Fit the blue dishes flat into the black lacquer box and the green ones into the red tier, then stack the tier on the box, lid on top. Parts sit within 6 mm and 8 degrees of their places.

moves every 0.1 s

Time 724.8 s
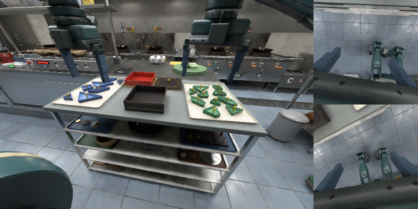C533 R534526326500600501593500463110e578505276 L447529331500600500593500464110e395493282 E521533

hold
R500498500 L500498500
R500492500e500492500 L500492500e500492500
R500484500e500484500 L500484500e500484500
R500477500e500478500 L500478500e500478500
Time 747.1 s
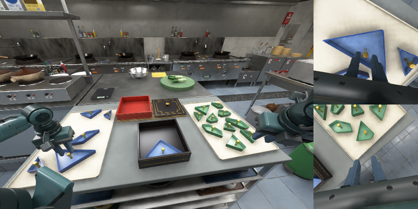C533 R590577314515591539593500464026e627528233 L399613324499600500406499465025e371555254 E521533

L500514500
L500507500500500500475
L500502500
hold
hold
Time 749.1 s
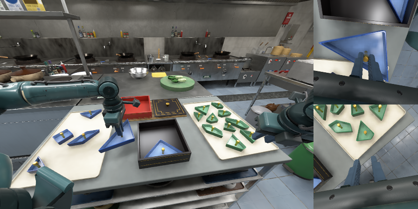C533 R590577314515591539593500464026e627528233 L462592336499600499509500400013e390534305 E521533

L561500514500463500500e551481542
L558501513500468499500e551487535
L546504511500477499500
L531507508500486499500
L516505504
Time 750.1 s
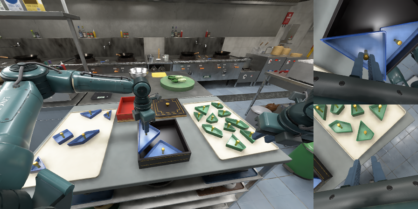C533 R590577314515591539593500464026e627528233 L486595342500600500551500414012e414528322 E521533

L500501501500497501500
L500504501500495501500
L500511501501496501500
L500517500
L500519500
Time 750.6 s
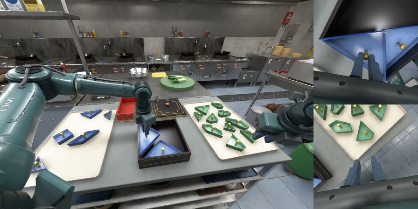C533 R590577314515591539593500464026e627528233 L486600342499600501555502416012e415529323 E521533

L500516500
L500514500
L499513499
L499513498e502502501
L499512496
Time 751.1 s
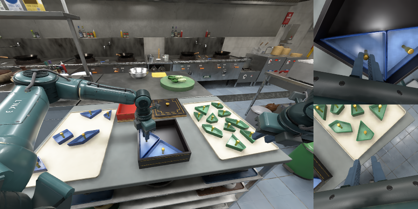C533 R590577314515591539593500464026e627528233 L486607341499600501555502416012e415532323 E521533

L500508497
L500506499
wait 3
L499501499
L500500499
hold
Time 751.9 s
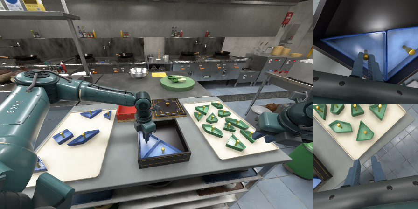C533 R590577314515591539593500464026e627528233 L486609341499600501555502416012e416533324 E521533

L500500499499501501515
L500500499499501500513
L500500500500500500500
hold
L500497500
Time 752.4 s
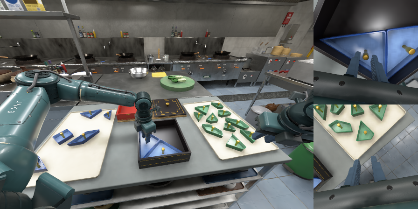C533 R590577314515591539593500464026e627528233 L486609341499600501555501416025e416533324 E521533

L499481501
L496465503500499500500
L481462512501495499500
L464470522501490498500e469492481
L451483529502483497500
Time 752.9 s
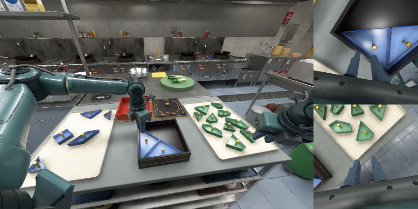C533 R590577314515591539593500464026e627528233 L478595346500600502561502420025e407529319 E521533

L447494532502477497500
L445500534503473497500
L445501535504471497500
L444501534505469498500e478507480
L443500534506467498500e482505482
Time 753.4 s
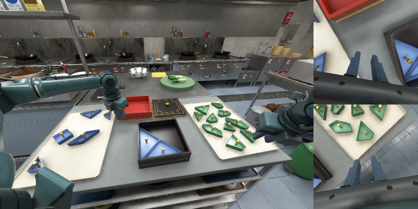C533 R590577314515591539593500464026e627528233 L449593363504600509591500458025e392533307 E521533

L444500535506466499500e486505485
L444500534506466499500e491504490
L443500535507466500500
L444500534507467501500
L444501534506468502500
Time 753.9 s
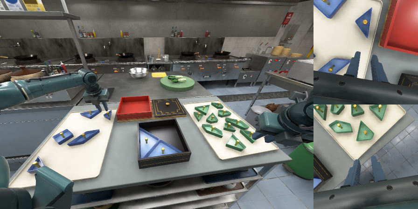C533 R590577314515591539593500464026e627528233 L420593381496598521598500519025e387535302 E521533

L444500534506469502500
L443499535505471503500
L444500534505474503500e519496521
L450507531504480503500
L456513528503484503500
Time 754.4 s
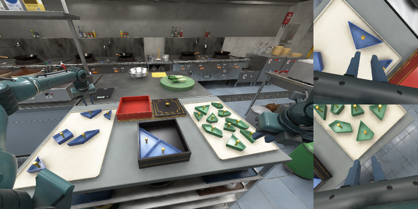C533 R590576314515591539593500464026e627528233 L391594398481595523577499564025e395535310 E521533

L469522519502490502500
L484527511
L494521505
L500510502
hold
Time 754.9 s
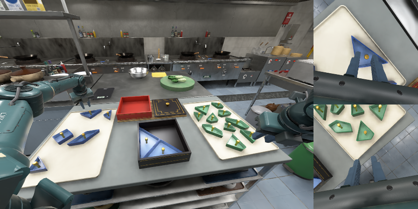C533 R590576314515591539593500464026e627528233 L382604404478595523571499570025e403541317 E521533

L501500500
hold
L501508501500500501500
L504518502
L504524502500500501500
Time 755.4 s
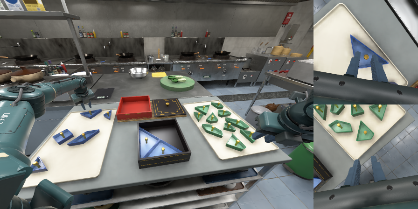C533 R590576314515591539593500464026e627528233 L383608404477595523571500570025e403543318 E521533

L502522501
L500515501
L501508501500500500475
L501503500
hold
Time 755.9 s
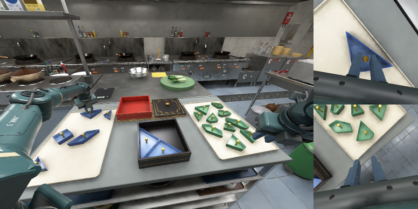C533 R590576314515591539593500464026e627528233 L384615404477595523571500570016e406546319 E521533

hold
hold
L500487500
L501469500
L509453498500502500500e488475491
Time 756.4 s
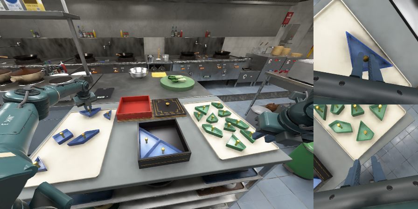C533 R590576314515591539593500464026e627528233 L383609404477594523571500570012e404543318 E521533

L520447495500505500500e484471486
L536460490500516500500e479477482
L551479485500529500500e476488479
L558493483499539500500e479498480
L560498483499545500500e485502486
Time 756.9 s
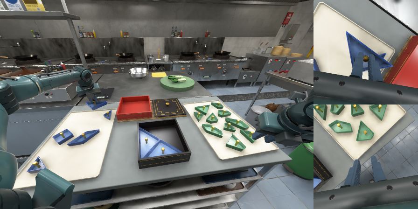C533 R590577314515591539593500464026e627528233 L403592399486594531592501539012e393534309 E521533

L556500485499546499500e490502489
L553501485500547499500e494501494
L550500486500547500500
L548500486500546500500
L546501487500546500500
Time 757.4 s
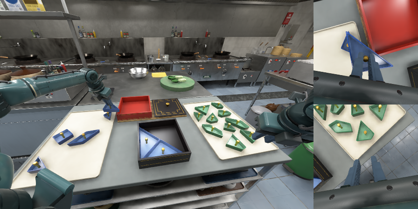C533 R590577314515591539593500464026e627528233 L430592391513595530590501457012e391535306 E521533

L545501487500546500500
L544500487500546500500
L543500487501546500500e517497516
L542500487501547500500
L541500488501546500500
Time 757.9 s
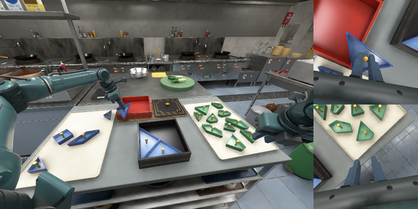C533 R590577314515591539593500464026e627528233 L453592384531595510528501404012e398535313 E521533

L542500487500546500500
L543500487500546500500e535499523
L543500487501546501500
L543500487501546501500
L544501486501546500500
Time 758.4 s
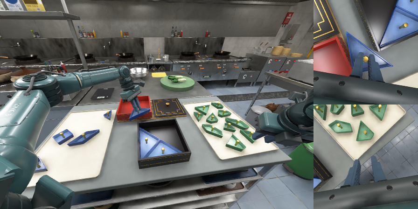C533 R590577314515591539593500464026e627528233 L476592377527595483446500416012e417536325 E521533

L546500486500546500500e552500517
L548500486500546500500e558498514
L551499485501546500500
L554501484501545500500
L557501483501543500500
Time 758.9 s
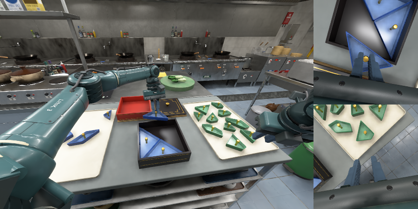C533 R590576314515591539593500464026e627528233 L498592370508595468403500475012e447536331 E521533

L552504485501536500500
L537508489501523500500
L520508494500512500500
L508504498
hold
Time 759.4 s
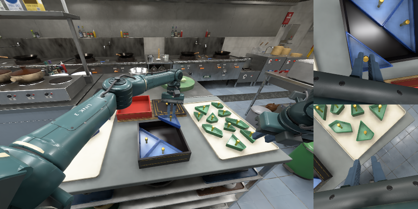C533 R590576314515591539593500464026e627528233 L518594363493594468402500522012e469539328 E521533

hold
hold
L499501498
L499502496
L498502495e492495502
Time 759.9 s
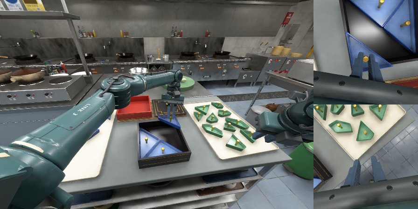C533 R590576314515591539593500464026e627528233 L518595363493595468402500521012e467539328 E521533

L498503495
L499510496
L500519498499501500500
L499523500
L500522501
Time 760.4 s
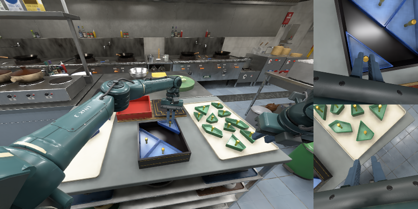C533 R590577314515591539593500464026e627528233 L517603361493594467403500522012e466542329 E521533

L501519502
L502516503
L502511503
L501507501501500500500
hold
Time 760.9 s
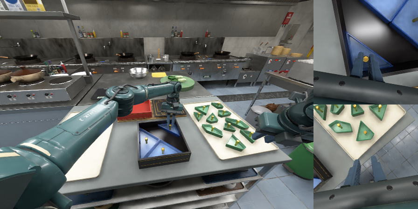C533 R590577314515591539593500464026e627528233 L518610362492594468403500522012e469547328 E521533

hold
hold
hold
L500501500500500500514
L500501500500500500513
hold
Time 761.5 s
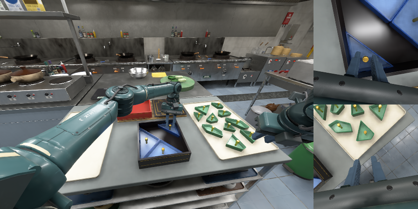C533 R590577314515591539593500464026e627528233 L518610362492594468402500522025e469547328 E521533

hold
L500490500
L500472500
L490460500500498500500e482476504
L472460497500495500500e457473507
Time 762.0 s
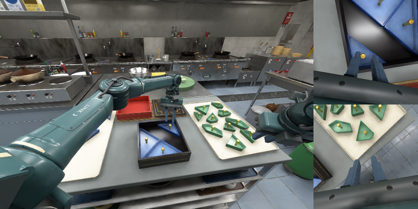C533 R590576314515591539593500464026e627528233 L515598362493595469402499520025e465541329 E521533

L454472495502491499500e435478508
L443486494503487499500e423485501
L437497493503483500500e423492494
L435500493504480500500e424494486
L434501493505479500500
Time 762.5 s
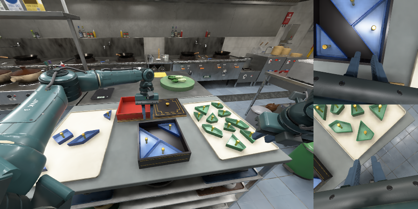C533 R590577314515591539593500464026e627528233 L485592359502597475400500492025e428533328 E521533

L435500493505478501500
L436500494505477502500
L436500494506476502500
L436500494506476502500e450503462
L435500494505476503500
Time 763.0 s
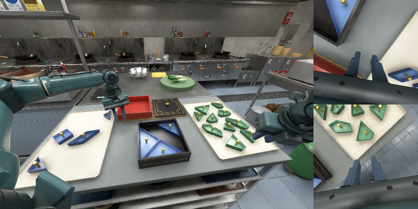C533 R590576314515591539593500464026e627528233 L451592356507599489413501451025e396535311 E521533

L437500494504477504500
L436500495504478504500
L436500495504480504500
L435500494503481504500
L438506494503484504500
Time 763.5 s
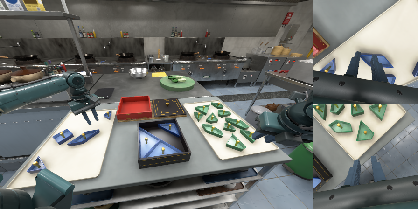C533 R590577314515591539593500464026e627528233 L420593354504600497435501424025e379541290 E521533

L442515495502487504500
L456524496501492503500
L477528498
L492524499
L498512500
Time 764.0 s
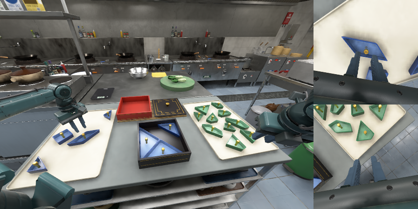C533 R590577314515591539593500464026e627528233 L401604352501600500445500417025e375544281 E521533

hold
hold
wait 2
L499512500500499500500
L497523501
L497526500500499501500
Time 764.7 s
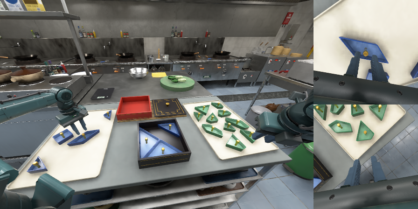C533 R590577314515591539593500464026e627528233 L401609352501600500445500416025e375544282 E521533

L499521500
L500513500
L500506500501500500475
L500503500
hold
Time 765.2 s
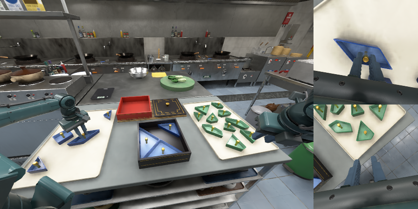C533 R590577314515591539593500464026e627528233 L401616352500600501446500416014e375544283 E521533

hold
L500497500
L500482500
L502464500
L511451501500501500500
